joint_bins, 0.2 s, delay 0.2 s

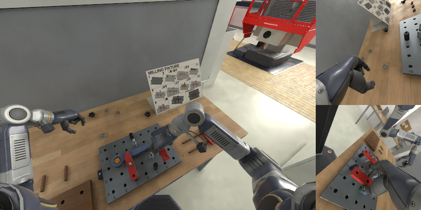R joints 38 49 -74 112 78 -86 -57, 339 -11 971, 18 9 -98, -46 89 -1, 25, tips 15 26 124, 24 65 126, 7 65 125, -10 42 56, -22 42 51. L joints 77 43 -46 98 61 -96 -34, 436 398 987, 0 0 -100, -90 44 0, 20, tips 15 -22 124, 15 -71 126, 6 -43 74, -10 -40 66, -21 -39 59. Torso joints 618. Base. Head 0 46. Camera 114 1 1480, 70 0 -72, 0 -100 0

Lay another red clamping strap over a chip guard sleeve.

123 126 125 127 123 131 131 26 128 128 128 128 128 128 128 128 128 128 128 128 128 128 128 128 128 128 128 128 128 128 54 128 128 128 128 128 128 128 128 128 128 128 128 128 128 128 128 128 128 128 128 128
